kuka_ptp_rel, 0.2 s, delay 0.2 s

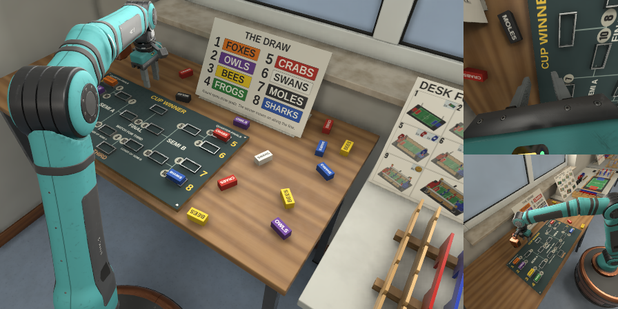R joints -43 18 86 0 76 -66, 622 531 875, 0 0 -100, -94 -33 0, 42. Camera 108 -400 1556, 49 51 -71, 72 -69 0

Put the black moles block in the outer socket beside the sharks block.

PTP_REL {A1 1.64, A2 0.34, A3 0.36, A4 -0.03, A5 -0.69, A6 -2.60}
